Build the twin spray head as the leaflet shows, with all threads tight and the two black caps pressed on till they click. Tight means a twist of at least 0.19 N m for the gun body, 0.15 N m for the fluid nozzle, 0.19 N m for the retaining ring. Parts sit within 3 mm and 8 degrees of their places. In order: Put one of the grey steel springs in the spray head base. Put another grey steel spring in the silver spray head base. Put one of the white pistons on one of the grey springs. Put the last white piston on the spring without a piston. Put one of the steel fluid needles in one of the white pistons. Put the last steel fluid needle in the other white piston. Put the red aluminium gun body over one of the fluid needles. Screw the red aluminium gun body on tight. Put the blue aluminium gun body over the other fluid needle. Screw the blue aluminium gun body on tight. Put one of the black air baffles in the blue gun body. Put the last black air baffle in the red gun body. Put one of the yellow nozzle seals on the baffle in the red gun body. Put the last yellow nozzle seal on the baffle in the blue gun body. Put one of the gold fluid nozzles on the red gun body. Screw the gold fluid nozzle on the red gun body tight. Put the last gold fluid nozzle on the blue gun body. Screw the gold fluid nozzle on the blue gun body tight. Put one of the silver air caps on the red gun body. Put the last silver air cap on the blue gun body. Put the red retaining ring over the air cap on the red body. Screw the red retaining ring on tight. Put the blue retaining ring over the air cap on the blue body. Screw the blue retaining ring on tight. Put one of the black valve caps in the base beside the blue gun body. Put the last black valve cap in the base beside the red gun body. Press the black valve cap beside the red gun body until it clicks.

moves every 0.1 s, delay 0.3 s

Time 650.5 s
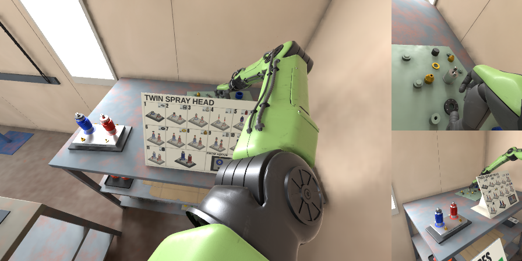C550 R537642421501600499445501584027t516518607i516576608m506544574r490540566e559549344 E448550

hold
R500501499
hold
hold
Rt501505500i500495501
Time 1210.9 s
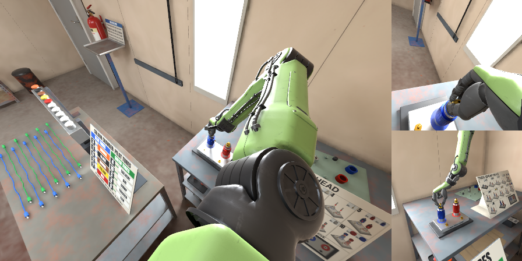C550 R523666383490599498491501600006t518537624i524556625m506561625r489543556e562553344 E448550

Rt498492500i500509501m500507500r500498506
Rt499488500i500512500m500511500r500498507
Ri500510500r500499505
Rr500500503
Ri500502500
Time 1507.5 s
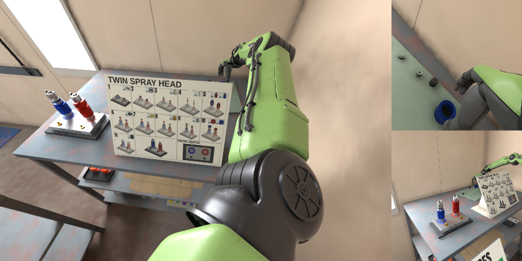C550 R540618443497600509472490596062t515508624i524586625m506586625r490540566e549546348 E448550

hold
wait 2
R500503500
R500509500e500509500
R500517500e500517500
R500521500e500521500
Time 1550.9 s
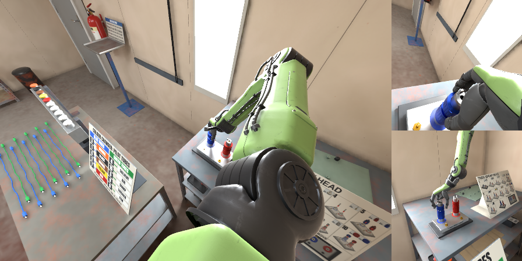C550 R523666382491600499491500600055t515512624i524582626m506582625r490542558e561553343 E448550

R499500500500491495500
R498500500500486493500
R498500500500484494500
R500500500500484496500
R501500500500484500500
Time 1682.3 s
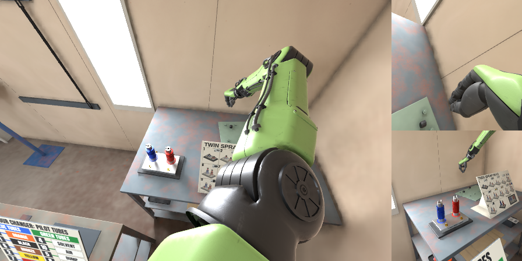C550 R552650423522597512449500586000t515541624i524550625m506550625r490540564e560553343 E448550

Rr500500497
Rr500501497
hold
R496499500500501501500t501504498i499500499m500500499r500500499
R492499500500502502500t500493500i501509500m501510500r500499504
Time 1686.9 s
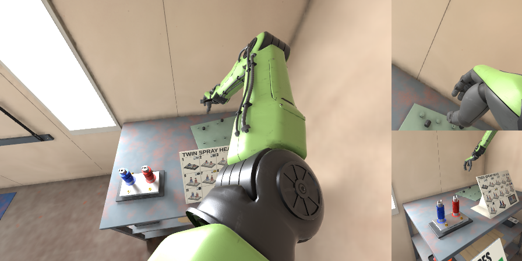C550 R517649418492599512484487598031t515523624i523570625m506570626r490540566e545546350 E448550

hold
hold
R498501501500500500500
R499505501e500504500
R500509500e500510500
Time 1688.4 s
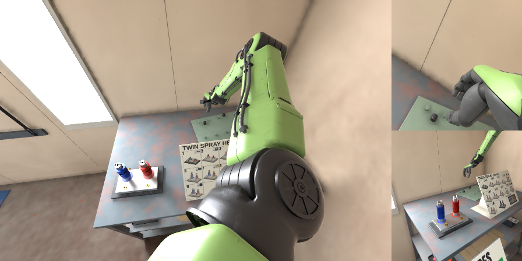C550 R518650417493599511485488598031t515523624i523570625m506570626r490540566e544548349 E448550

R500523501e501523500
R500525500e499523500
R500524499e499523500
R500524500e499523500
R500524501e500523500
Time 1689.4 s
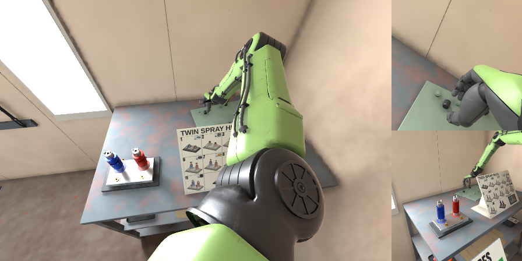C550 R517650418493599511485488598031t515523624i523570625m506570626r490540566e544548349 E448550

R500511500e506514498
R500505500e502507499
Re500501500
hold
hold
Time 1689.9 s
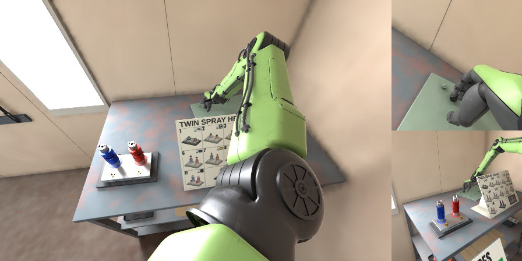C550 R517649417492599512484487598031t515523624i523570625m506570626r490540566e546546348 E448550

hold
R502500499
R503500498
hold
hold
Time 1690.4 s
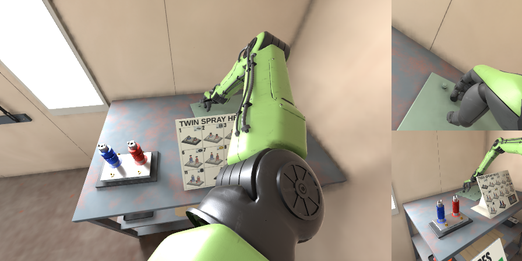C550 R517649418492599512484487598031t515523624i523570625m506570626r490540566e546546348 E448550

hold
R499502500
R500508500e499508500
R500515500e501516500
R500519500e501519500
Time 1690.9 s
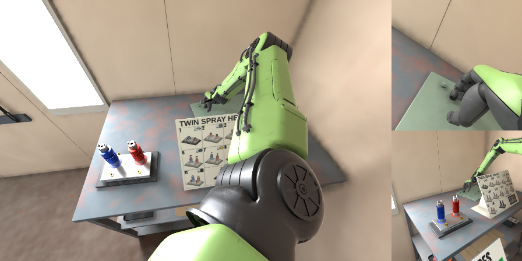C550 R518649417492599512484487598031t515523624i523570625m506570626r490540566e547546348 E448550

R500514500e500514500
R500506500e500507500
hold
hold
hold
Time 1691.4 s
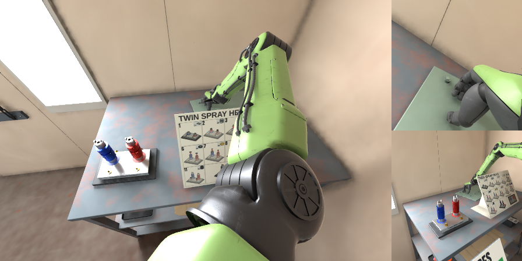C550 R518649418492599512484487598031t515524624i523570625m506570626r490540566e547546349 E448550

hold
Rt499500501
R500501499500499500500
R500498499500497500500
R500496499501496500500t499499500
hold
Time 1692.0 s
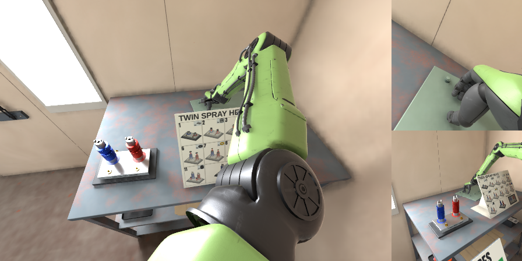C550 R518649418492599512484487598031t515524624i523570625m506570626r490540566e547546349 E448550

hold
hold
Rt501500500
hold
R500503500e502504500
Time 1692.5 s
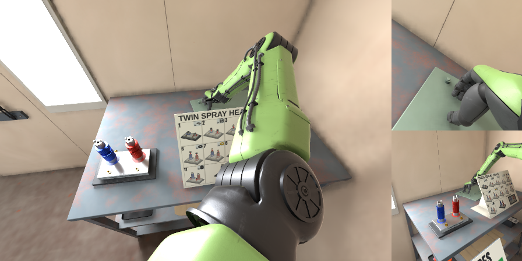C550 R518647417492599512480487597031t514524625i523570625m506570626r490540566e550546347 E448550

R500506499e501507500
R500506499e501507500
hold
hold
hold
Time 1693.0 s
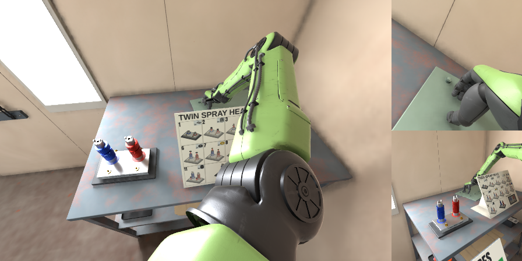C550 R518647417491599512480487597031t515523625i523570625m506570626r490540566e550547347 E448550

hold
hold
R500502505503503499500
R499501510506506499500
R498499512506505499500t499502500
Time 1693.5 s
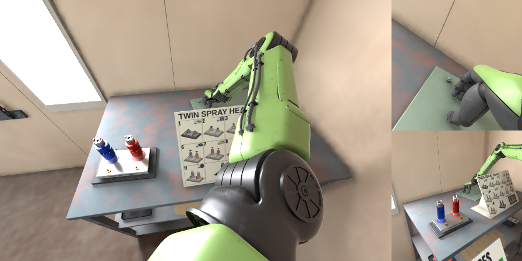C550 R518647418491599512480487597031t515524624i523570625m506570626r490540566e550546348 E448550

R498497512
R499495512
R499494510500500500500
R499493508499499500500
R499494507497498500500
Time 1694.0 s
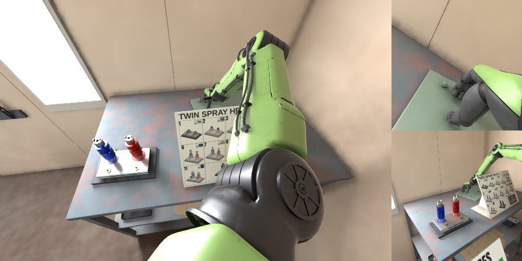C550 R517646422493598517485482597031t515524625i523570625m506570626r490540566e545546348 E448550

R500497506497498500500
hold
R500500500
hold
hold
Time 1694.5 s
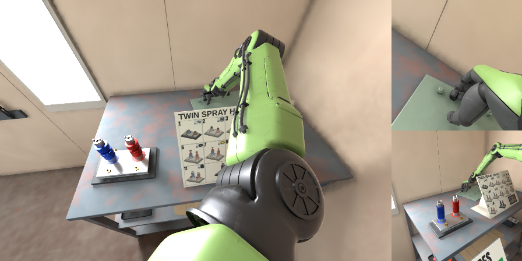C550 R517644426493599514483485597031t515524625i523570625m506570626r490540566e543545349 E448550

R500495500e500496500
R500489500e500490500
R500486500e500486500
R500489499e500490500
hold
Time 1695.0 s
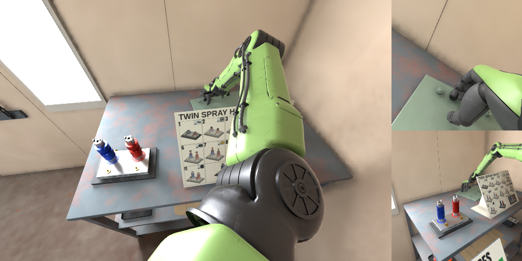C550 R517643426493599514483485597031t515524625i523570625m506570626r490540566e543546349 E448550

hold
hold
Rt500499500i500502500m500499499
Rt500491501i499511502m499491494
Rt500479502i496524502m499478478
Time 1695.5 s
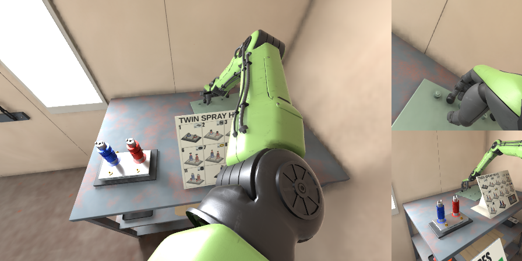C550 R517643426493599514483485597031t515524625i523570625m506570626r490540566e543545349 E448550

Rt500470500i495530499m500478464
Rt500473497i494523496m501485460
Ri495512496m501494476
Rm501499488
Rt501498499m500500495
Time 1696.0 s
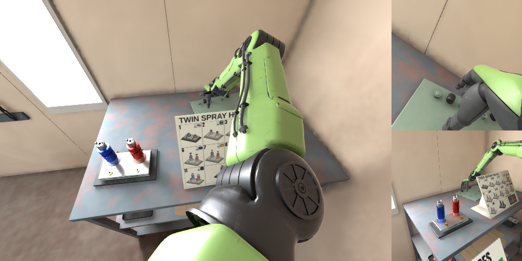C550 R517643426493599514483485597059t514498626i519598626m505546594r490540566e543545349 E448550

hold
R499500500500499499500t501508502i500492501
R499499500500498498500t500516502i500488501
R499498500500496497500t500516501i500490500
R499497501500494496500t500511500
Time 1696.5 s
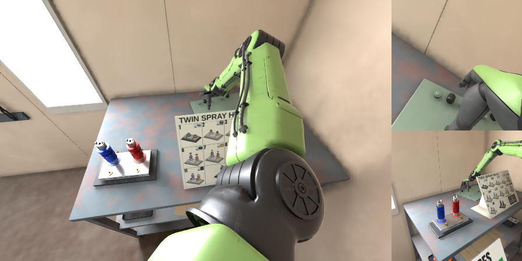C550 R517643426493599514483485597069t515488623i515602625m506543575r490540566e543545349 E448550

R499496501500492494500t500510500i500493499
R498496501501490493500t500513500i500490500
R498495501501490493500i500489500
R498495501500489493500t500509500i500489500
R499495501500489493500t500508500i500489500
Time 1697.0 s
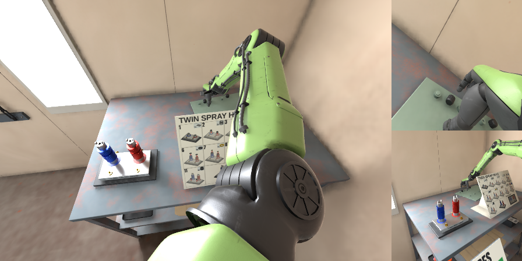C550 R517642426499599514472486595040t515509625i515586626m506543575r490540566e542545349 E448550

R498495502501489493500t500501499i500496499m500500499r500500499
R498495502501490493500t500500499i500497500
R498495502501489493500t500500499i500498500
R499494502501489493500t500506499i500493499m500500499r500500499
R499494502501489493500t500503501i500498500m500500501r500500501
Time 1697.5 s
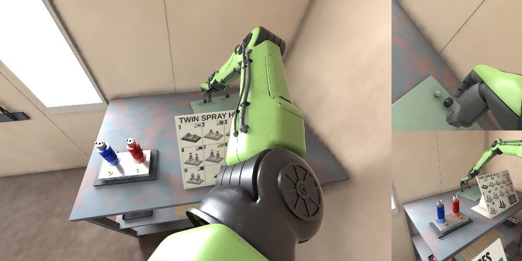C550 R516640427509598516453490588022t515521624i515572625m506543574r490540566e542544349 E448550

R499494501501489493500t500501500i500497499m500500501r500500501
R498494501501489493500t500505500i500494499m500500498r500501498
R498493502502489494500t500501500i500501500m500501500r500501500
R498493502502489494500i499503501m500500501r500500501
R499493502501489494500m500500502
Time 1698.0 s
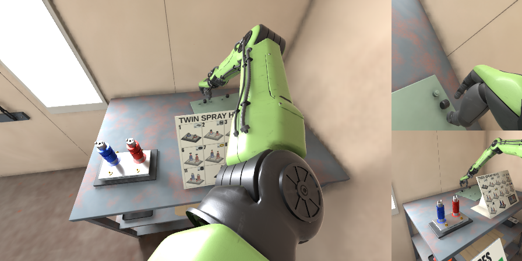C550 R516637428517596520435496576016t515524624i516567625m506543574r490540566e542543349 E448550

R499493502501489494500
R499493503502489494500
R500493503502489494500
R500493502502489494500
R499493502502489494500
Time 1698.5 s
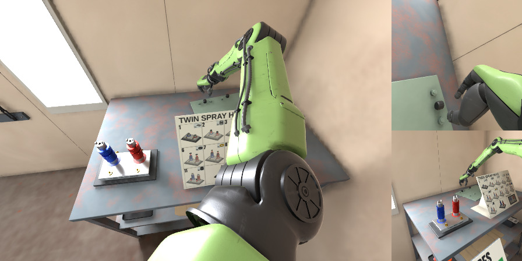C550 R515633430523593527421502562016t515525624i515569626m506543574r490540566e542542349 E448550

R499493502502489494500
R499493502502489494500
R499493502502489494500
R498492502502488494500
R498491503503488494500
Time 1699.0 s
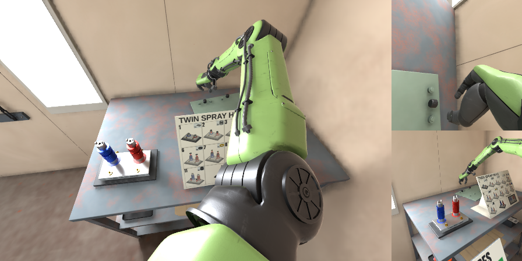C550 R515630432527589536411509545016t515525624i515569626m506543574r490540566e541541349 E448550

R498491503503489495500
R498492502502490495500
R499493502502490495500
R499495501502492496500
R500496501502494498500
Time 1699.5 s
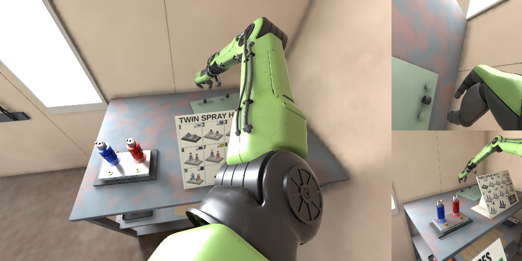C550 R514625433527585545405516527016t515525624i515569626m506543574r490540566e541539349 E448550

R500497500501497499500
R500499500500499499500
hold
hold
hold
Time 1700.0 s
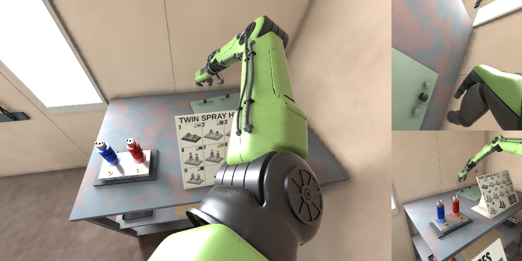C550 R514623434526582551404521517016t515525624i515569626m506543574r490540566e541539348 E448550

R500501500
R500507500e501508500
R500516500e501517500
R500524500e500523500
R500528501e499524500
R499528500e499524500
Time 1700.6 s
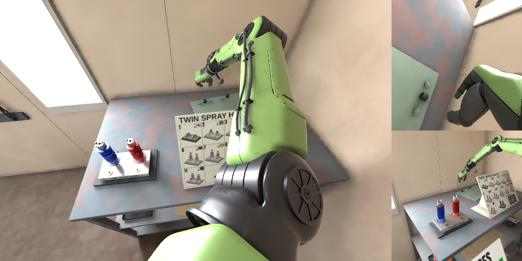C550 R514623434527582550404521517016t515525624i515569626m506543574r490540566e541539349 E448550

R499526500e500523500
R499523501500499501500e500523500
R500522501e501523500
R500518501e502522499
R500510501e501513500
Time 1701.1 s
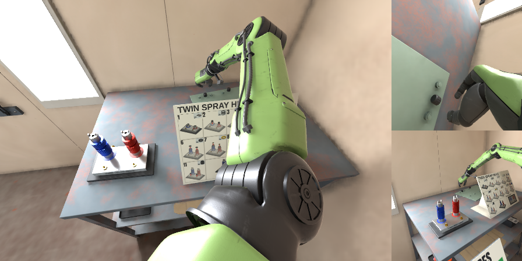C550 R514624434528582550404522517016t515525624i515569626m506543574r490540566e541539349 E448550

hold
hold
hold
hold
R500501499
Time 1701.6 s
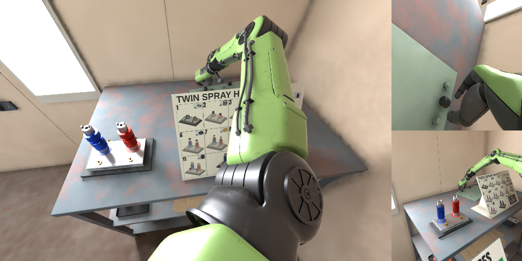C550 R514623434526582551404521516016t515525624i515569626m506543574r490540566e541539348 E448550

R500501498500499500500
hold
hold
hold
hold
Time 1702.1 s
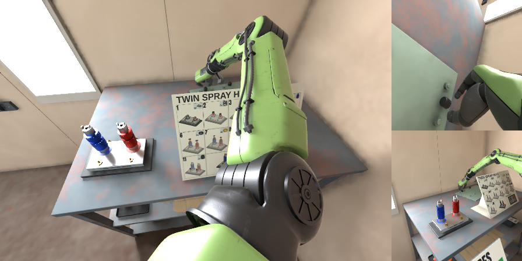C550 R514623434526582551404521516016t515525624i515569626m506543574r490540566e541539348 E448550

R500505500e500505500
R500512499e500512500
R500517500e500517500
R500515501e500516500
R500509500e500510500
hold
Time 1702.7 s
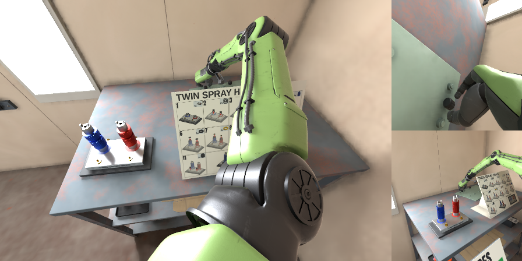C550 R514624434526582551403521515016t515525624i515569626m506543574r490540566e541538349 E448550

hold
Ri501502500
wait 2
R500503499
R500504499i501502501
R500505499
Ri501503501
hold
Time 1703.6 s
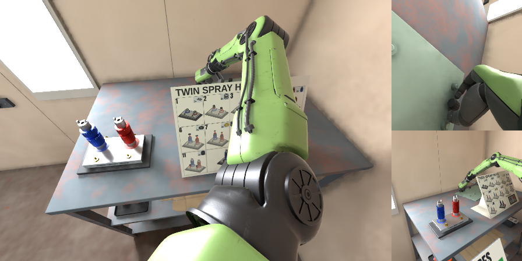C550 R514623434526582551403521516016t515525624i515568625m506543574r490540566e542539349 E448550

Ri500504501
hold
Ri500503501
Rt500504500i500497500
Ri500496500
Rt500504500
Rt500504500i501496500
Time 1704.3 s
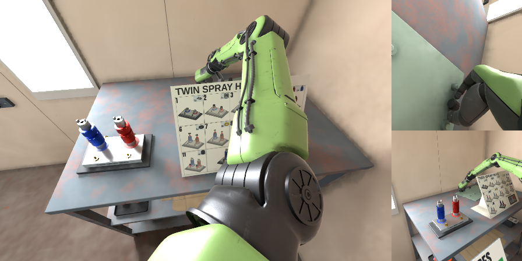C550 R514622434526582552403520516016t515525624i515568625m506543574r490540566e542539349 E448550

Rt500501500i501498500
Rt500505499i501493499m500500498r500500498
Rt500506498i501492498m500500497r500500497
Rm500500497r500500497
Rt500506499m500500497r500500497
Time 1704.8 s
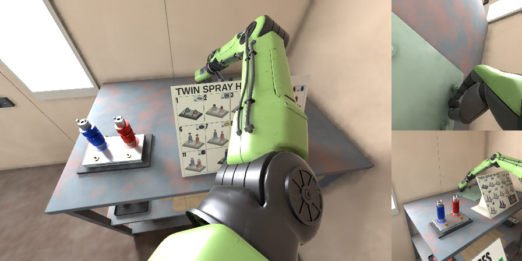C550 R514622434525582552403520516009t515530624i515566625m506543574r490540566e542539349 E448550

Rm500500497r500500497
Rm500500497r500500497
Rm500500497r500500497
hold
Rm500500497r500501498
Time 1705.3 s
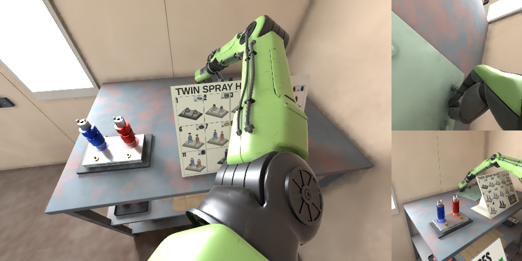C550 R514622434526582551403520516007t515531624i515564625m506543570r490540562e542539349 E448550

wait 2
R501503499m500501499r500501499
R501499499e500496500
R501492499e500489500
R501487499e500486500
R500488499t501503499i501496499m500500501r500500501e500489500
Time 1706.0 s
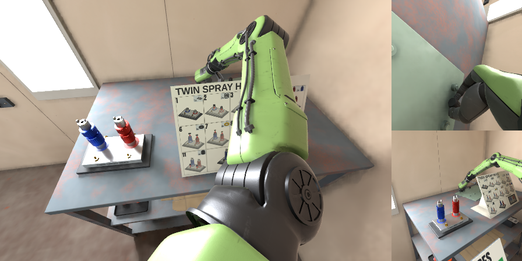C550 R514622434525582551403520515008t515531624i515564625m507544565r490542558e542539349 E448550

Ri500497499m500500502r500500502
Rt500503499m500500503
Rr500499502
hold
hold
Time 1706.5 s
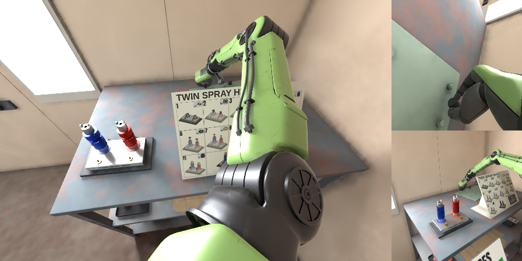C550 R514623434526582551403521515008t516531624i515564625m507544566r490542559e542539349 E448550

R500498500
R500493500e500493500
R500484500e500484500
R500476499e501477500
R500471498e502476500
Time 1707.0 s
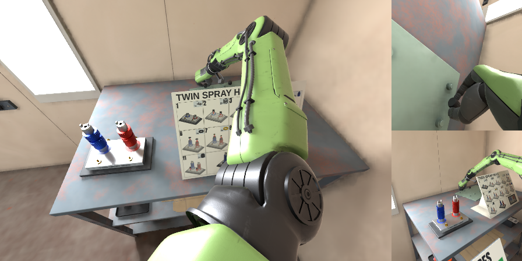C550 R514623434526582551403521515008t516531624i515564625m507544567r490541560e541539348 E448550

R500472498e501476500
R500474499e501477500
R500475499e500477500
R500477498e500477500
R500483498e499479500
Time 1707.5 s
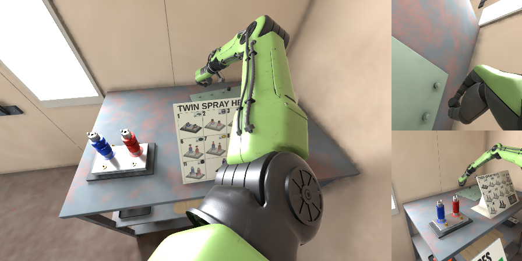C550 R514622434525583551403520515008t516531624i515564625m507544567r490541560e542540348 E448550

R500492498
hold
hold
hold
hold
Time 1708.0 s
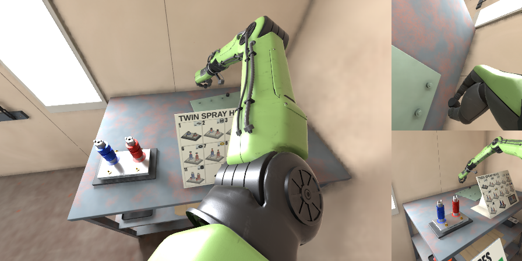C550 R514623434526582551403521515008t516531624i515564625m507544567r490541560e542539349 E448550

R500500499500501501500
R501501498499503502500
R501503497498505503500
R500503497497507505500
R500504496496509506500
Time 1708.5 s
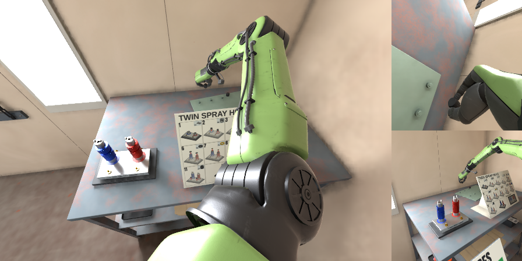C550 R514623434526582550403520516008t516531624i515564625m507544567r490541560e542539348 E448550

R501504495496510506500
R501505495496510507500
R501505495496510507500
R501505494496510507500
R501505494496509507500
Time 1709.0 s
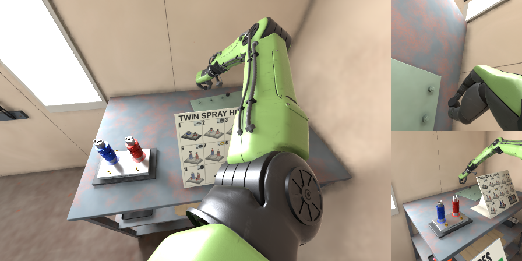C550 R515626431524588541405513529008t516531624i515564625m507544567r490541560e543539348 E448550

R501505495496510507500
R500504495496510507500
R500505495496510507500
R500504495496510507500
R500504495496510507500
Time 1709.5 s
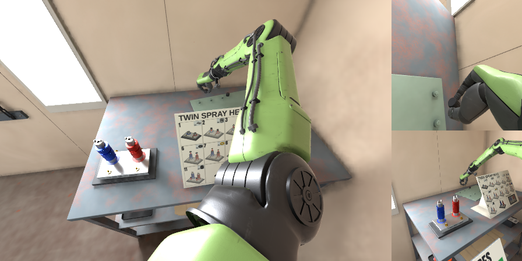C550 R515629428519593531411504545008t516531624i515564625m507544567r490541560e546540348 E448550

R499504495496509507500
R499505495496509506500
R499504495495510507500
R499504495495510507500
R499504495496510507500
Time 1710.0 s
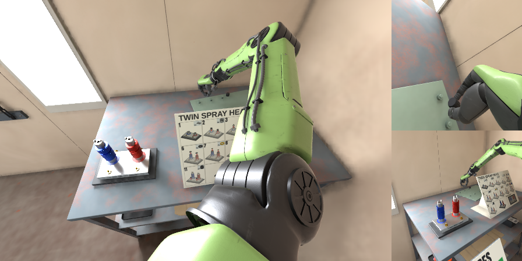C550 R515631425512597521420497560008t516531624i515564625m507544567r490541560e549541347 E448550

R499504495496509507500
R499504495496509507500
R500504495496510507500
R499504495496510507500
R499503495496510507500
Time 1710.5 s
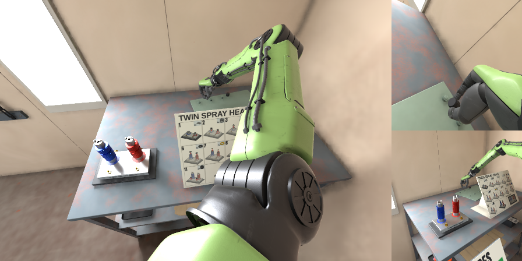C550 R514634423503599511433493574008t516531624i515564625m507544567r490541560e551542347 E448550

R498502496496509507500
R498502496496509508500
R498503496496510508500
R498503496496510508500
R498503496496509507500
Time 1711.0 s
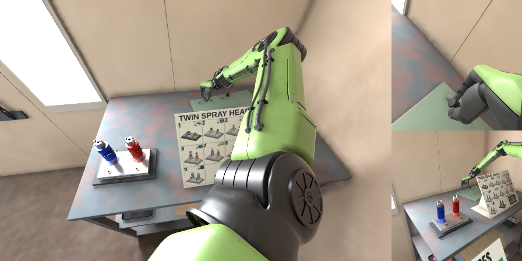C550 R513636420491600505447491585008t516531624i515564625m507544567r490541560e553543346 E448550

R498503495495509507500
R499503496495509507500
R499502496496510507500
R499502496496510508500
R498502496496509508500
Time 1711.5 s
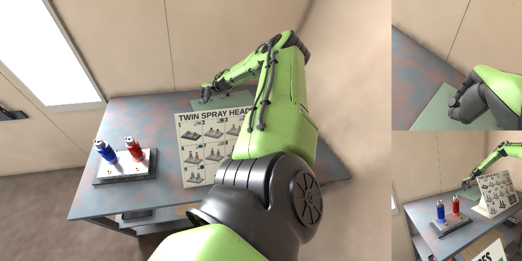C550 R512637418478598499464493593008t516531624i515564625m507544567r490541560e556545345 E448550

R498502496496509508500
R497502497496509507500
R497502497495509507500
R498501497495509507500
R498501497496510508500
